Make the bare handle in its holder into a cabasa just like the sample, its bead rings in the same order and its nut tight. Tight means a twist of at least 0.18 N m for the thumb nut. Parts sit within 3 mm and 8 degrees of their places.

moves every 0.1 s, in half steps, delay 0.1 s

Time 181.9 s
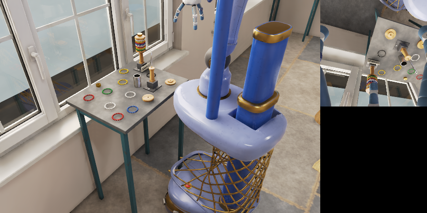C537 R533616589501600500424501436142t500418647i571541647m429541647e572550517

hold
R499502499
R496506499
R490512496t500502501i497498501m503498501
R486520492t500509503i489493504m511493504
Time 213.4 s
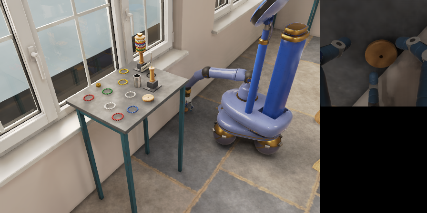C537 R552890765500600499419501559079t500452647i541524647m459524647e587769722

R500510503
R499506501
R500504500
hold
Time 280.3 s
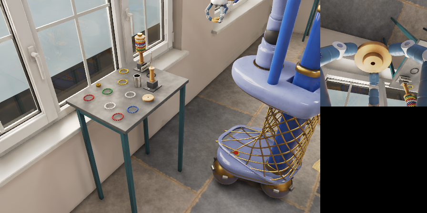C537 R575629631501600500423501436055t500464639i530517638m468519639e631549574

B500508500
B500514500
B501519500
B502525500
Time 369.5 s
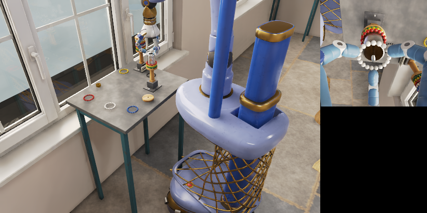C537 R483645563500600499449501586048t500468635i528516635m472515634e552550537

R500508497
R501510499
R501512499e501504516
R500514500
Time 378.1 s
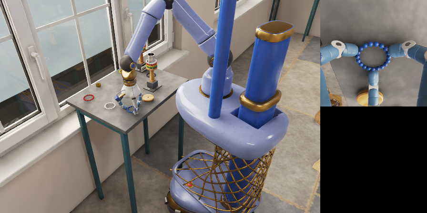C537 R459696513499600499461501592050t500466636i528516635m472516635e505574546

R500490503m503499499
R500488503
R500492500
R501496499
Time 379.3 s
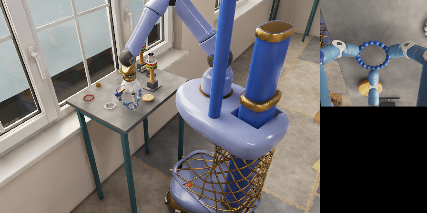C537 R460688513499600499461500592049t500467636i528516635m472516635e509570546

R507454513500502500500e530480510
R509452520499504499500m502499500e537478511
R511450525499504499500e541476507
R513448530501506499500t500503499e545474503
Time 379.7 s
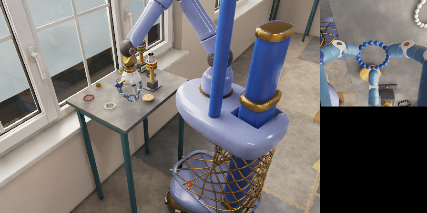C537 R461678517499600499463501593049t500467636i528515635m472516635e518565547

R516446532501506499500t500504498i496498497m503498498
R517448534500506500500
R519448535499508499500
R517448534500508497500t500503498
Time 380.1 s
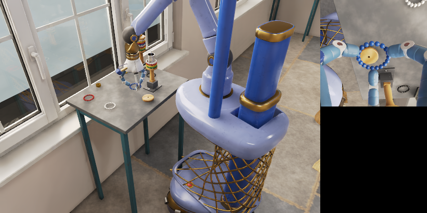C537 R465666524499600499468501595048t500467636i528516634m472516635e529558546

R516448535501506499500m505498498
R517448537500506500500t500502497i496498497m504498496
R516452535t500498499i499500500m502499499e541484487
R510472521500502497500t500503499i494497500m505497499
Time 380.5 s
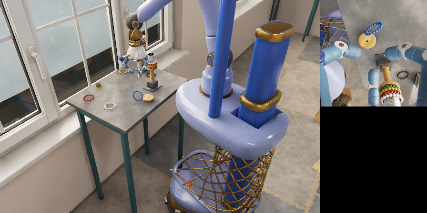C537 R469654533499600499472500596040t500470633i523513632m477513632e540554542

Rt500509500i492496501m503498501
Ri496498501m504498501
R500500500500500500500t500505500i496498500m504498500
Rt500502500i498499500m504498500
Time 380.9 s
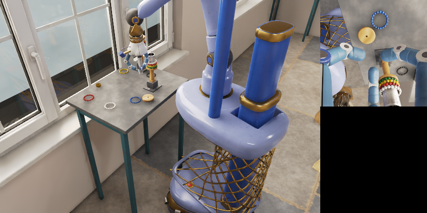C537 R469654533500600499472501596027t500479633i518510633m481511633e540554543

Rt500502500m504498500
Rt500503500
Rt500499500m500500499
R500502500500498500500
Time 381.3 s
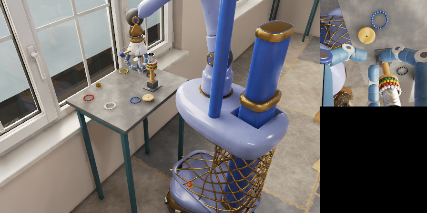C537 R469654533500600499472501596022t500480633i516509633m484509633e540554542

R497508500i502501500m498501500
R494516500500494500500t500497500i504503500m496502501
R490524499500490500500t500499500i504502500
R490530499500490500500t500496500i506503500m495503500
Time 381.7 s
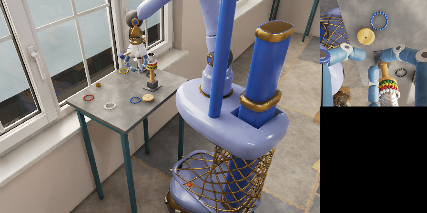C537 R467658533500600499467501594029t500477633i519511633m481511633e537555545

R490534499501488501500t500499500i502501500m498501500
R489536500501486501500t500494500i505503500m495503500
R489536500500486500500t500499500i501501500m498501500
R489536497500488500500t500493500i506503500m494504500
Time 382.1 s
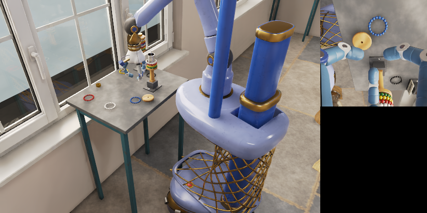C537 R465665533500600499459501591038t500473633i523513633m477513633e531559550

R489536497499488501500t500499500i501501500m499501500
R489536497499486501500t500494501i506503502m495503502
R489536497501486501500i504502502
R490536499501490501500t500494505i506503505m494503505e473522516
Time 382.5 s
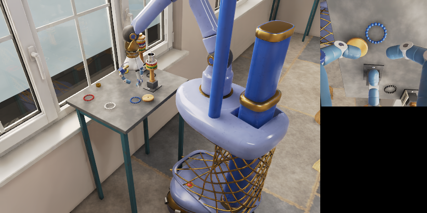C537 R463673532500600499450501587047t500468633i528516634m473516634e525563553

R493536499500492500500t500497503i502502502m497502502
R496538499500494500500t500497504i503502503m496502503
R499540499501496501500m498501502
R499542499
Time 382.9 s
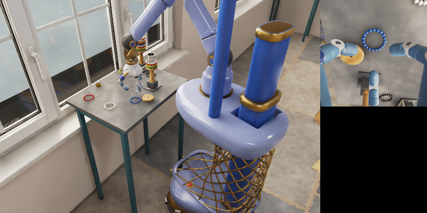C537 R461682532500600500446500584056t500464638i531518638m468518638e519568556

R499542501
R500538500
R500532500
R500522500
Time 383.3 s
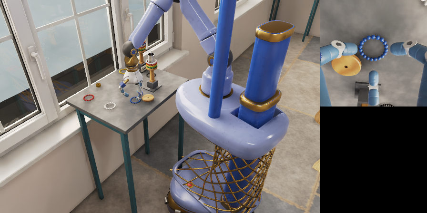C537 R461691532500600500446500584057t500464638i532518638m468518639e514571556

R501514499
hold
hold
hold
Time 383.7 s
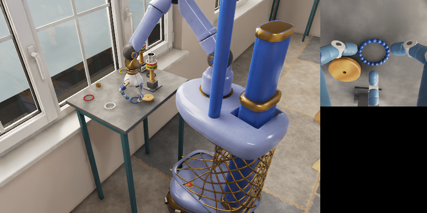C537 R461692532500600500446500584057t500464638i532518638m468518639e513572556

R500506503
R500510503
R500510503
R500510503
R500508500
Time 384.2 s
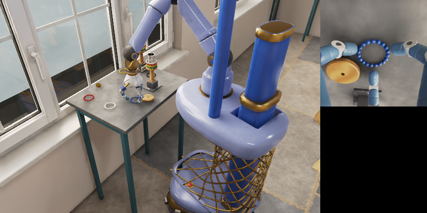C537 R461694532500600500446500584057t500464638i532518638m468518639e512573556

R500506500t500501498i499499498m502499497
R500504500t500503497i497498499m503498499
R500504500t500502497i498499498m502499498
R500504500t500501500i498499500m502499500e499508510
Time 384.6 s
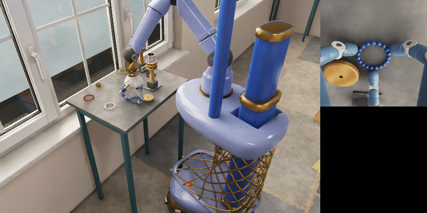C537 R461696532500600500446500584053t500466636i530517637m470517637e511574556

R500504500t500503500i495497499m505497499e499506510
Re499502504
Rt500504499i496498499m504498499
hold
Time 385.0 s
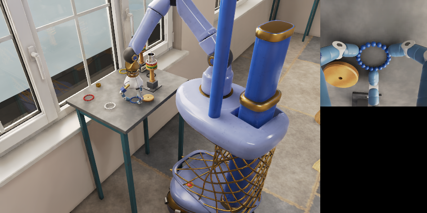C537 R461696532499600500446500584051t500467636i529517636m471517637e511575558

hold
R501504501
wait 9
R499502501
hold
R501502501
hold
hold
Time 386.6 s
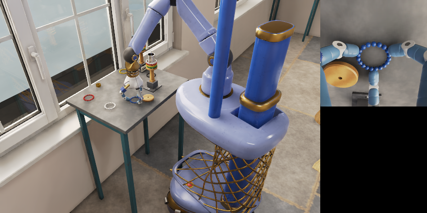C537 R461696532499600500446500584050t500467636i529517636m471517637e511575558

hold
R500500500
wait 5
R500500500
hold
hold
R501498501m503497499
hold
R500498500t500503498i496498498m503498498
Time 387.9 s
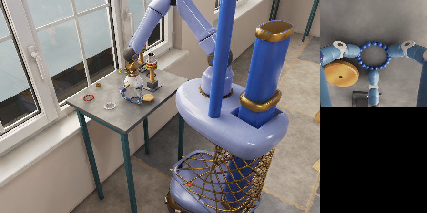C537 R461696533500600500446500584048t500468636i528516636m472516636e511574558

R500496500
R500496500
R500496500
R500496500t500502499i498497499
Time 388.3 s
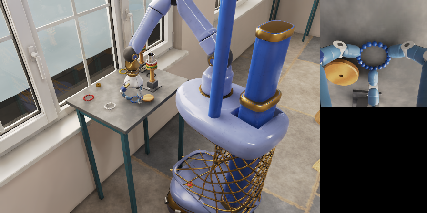C537 R461695533500600500446500584048t500468635i527517636m472516636e512574558

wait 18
Rt500505498i494495497m506497498
Rt500507497i492494496m508496497
hold
Rt500507496i491494495m509496496
hold
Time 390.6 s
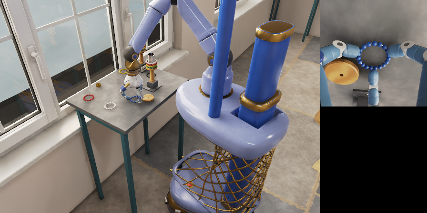C537 R461695533500600500446500584048t500468635i528516636m472516636e512574558

hold
hold
hold
hold
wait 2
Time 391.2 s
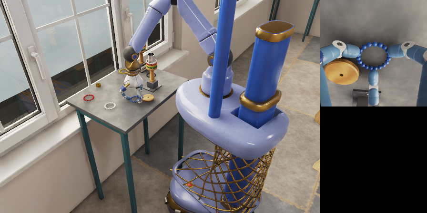C537 R461695533500600500446500584048t500468634i528516636m472516636e512574558

hold
hold
hold
hold
hold
hold
hold
Rt500507497i492492495
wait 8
R500496500
R500492500
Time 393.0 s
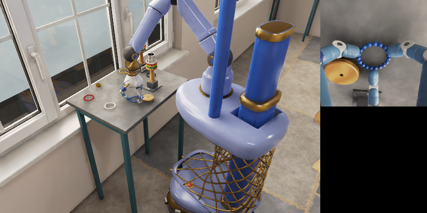C537 R461694533500600500446500584048t500468634i528515635m472516636e512574558

R500482500i491494495
R499472501
R501464501
R503456503
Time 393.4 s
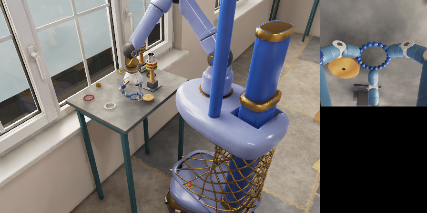C537 R461689533499600500446500584048t500468634i528515635m472516636e515571557

R503450503499502499500
R504446504499504499500
R506440506500506500500
R507438507500508500500
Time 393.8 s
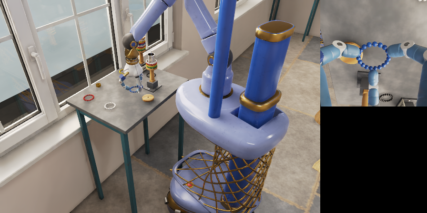C537 R462677534499600500448500585048t500468634i528515635m472516636e523565555

R506438508499508499500
R504438510499508499500e538480490
R507436510500508500500e538480487
R510436510501508499500
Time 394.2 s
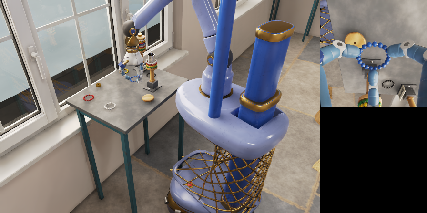C537 R464661536499600499454500589048t500468634i528515635m472516636e532559551

R510438513500508497500
R510440516499506499500
R511440520t500506498i491495495m510497496
R514444523501502499500
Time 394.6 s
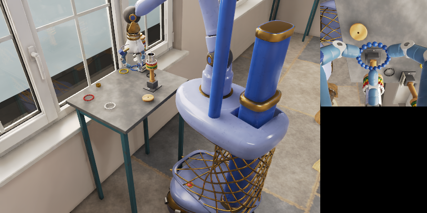C537 R466649539499600499457500590048t500468634i528515635m472516636e540555546

R518450527
R523456531e531488480
R526464534t500506496i493496495m507495494e528490480
R528474537t500510497i491496497m508493495
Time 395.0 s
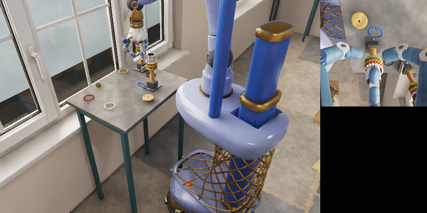C537 R470639546499600500458500591030t500474632i519511630m481512631e547551540

R518486524t500506501i498499503m502497502
Rt500502503i500500504m500499504
Rt500501503i501500504m499501504
Rt500500499i498499500m502499500
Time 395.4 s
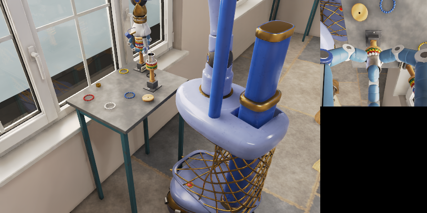C537 R473638549500600500458500591022t500481633i516509633m484509633e549551537

Rt500504497i493496496m507496496
Rt500506497i492495495m508495495
R497504500t500504499i495497497m505497497
R493508499t500499501i503502501m497501501
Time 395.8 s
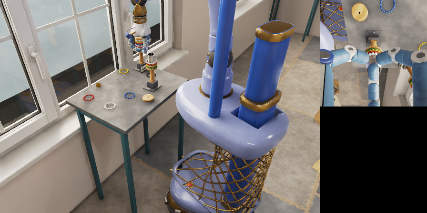C537 R473638548500600500458500591008t500486630i509505629m491505629e549551538

R484514496t500494503i508505504m492505504
R476522493499502501500t500496502i507504504m493504504
R469530492t500494501i508504502m492505502
R466536489500502500500t500499500i503501501m498502501
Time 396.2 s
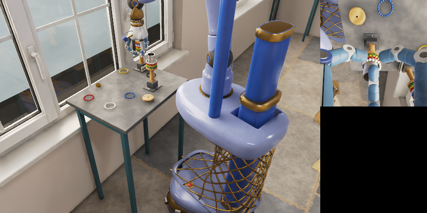C537 R468643547500600499458501591022t500480632i516509632m483509632e544554545

R463538489t500494500i506503500m494503500
R462536487t500499500i501501500m499501500
R463536489500502503500t500493500i505504500m494503500
R463536489t500499500i501501500m499501500
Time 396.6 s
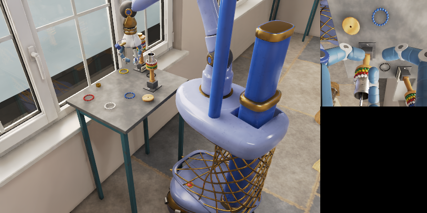C537 R460651545500600499460501592031t500476632i520512632m480512633e534559552

R467540490500502500500t500494500i506503500m494503500
R475544492t500499500i501501500m499501500
R483548494t500494501i506503501m494503501e470522519
R492552497t500499500i501501500m499500500e476520518
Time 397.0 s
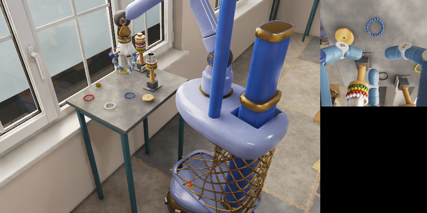C537 R454661543501600499461501592040t500472633i524514633m476514633e526564556

R494556500t500495502i506503503m495503503e477520514
R499558501t500497501i503502501m497502501e479520513
R501556501t500495503i505503504m495503504e480518511
R500554500t500498501i502502502m497502502e479518510
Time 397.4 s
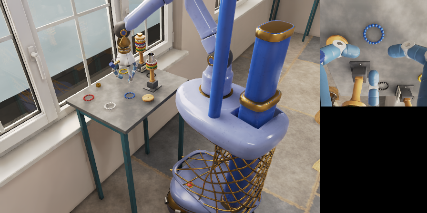C537 R453674543500600499461501592050t500467634i529517635m471517635e520569559

R499550499t500497503i503502503m497502503e480518509
R500546500t500499501i501500501m499501501e482518507
R500544500t500498503i501500502m499501502e482518507
R500542497m499500501e482518504
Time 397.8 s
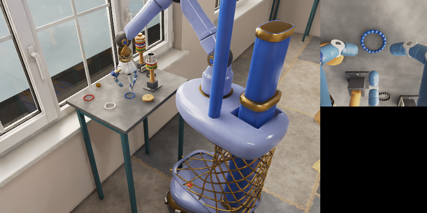C537 R453684543500600499460501592056t500465637i531518637m469518638e515574561

R500538500e484516504
R501532499e487512504
R501522499
R501514499
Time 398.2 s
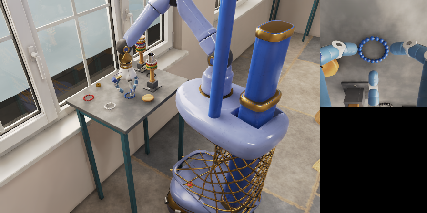C537 R453692543500600499461501592057t500464639i532518639m468518638e512577562

hold
hold
hold
R501504501
R501510501
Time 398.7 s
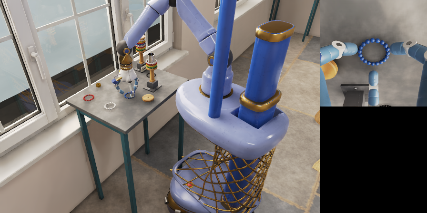C537 R453693542500600499461501592057t500464639i532518639m468518638e511577562

R500510500
R500508500
R499508501
R499508501t500501498i499499498m502499498
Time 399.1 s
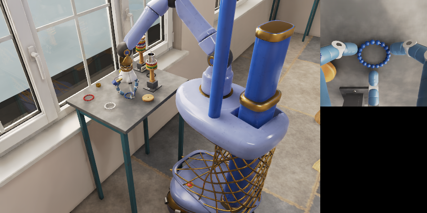C537 R453695543500600499460501592057t500464639i532518639m468518638e510578562

R500506500t500503498i497499499m503498499
R500504500t500502498i499499498m502499498
R500504500t500501500i499499500m502499500
R501504501t500503499i496498499m505498499
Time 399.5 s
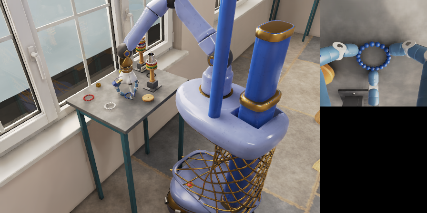C537 R453696543500600499461501592053t500466636i530517637m470517637e510579562

hold
Ri495498498m504498498
R500502500t500503499
R500504500
Ri497498499m503498499
hold
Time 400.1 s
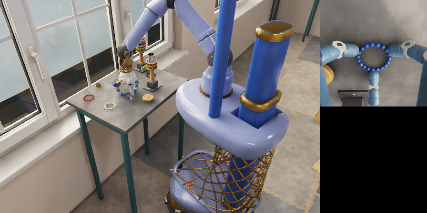C537 R453696543500600499461501592051t500466636i529516636m471517636e509579562

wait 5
R500500500
R500496500
R500494500
R500490500t500503498i496497498m504497498
R500486500
